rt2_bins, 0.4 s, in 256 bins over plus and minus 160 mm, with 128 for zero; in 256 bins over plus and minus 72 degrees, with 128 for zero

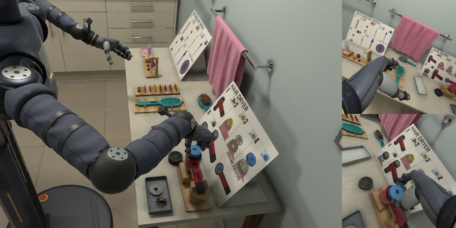R 569 -237 164, 0 0 -100, 89 46 0, 42, tips 15 18 124, 24 75 125, 6 75 125, -10 42 56, -22 42 51. L 400 303 253, 35 -76 -54, -91 -41 0, 88, tips 15 5 124, 21 -98 126, 4 -98 125, -13 -99 122, -28 -99 105. Base. Camera 229 -886 909, 27 73 -63, 95 -30 6

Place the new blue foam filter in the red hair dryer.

0 128 128 122 128 128 126 133 127 115 130 129 136 129 128 135 130 128 128 128 128 128 128 128 128 128 128 128 128 19 128 128 128 128 128 128 128 128 128 128 128 128 128 128 128 128 128 128
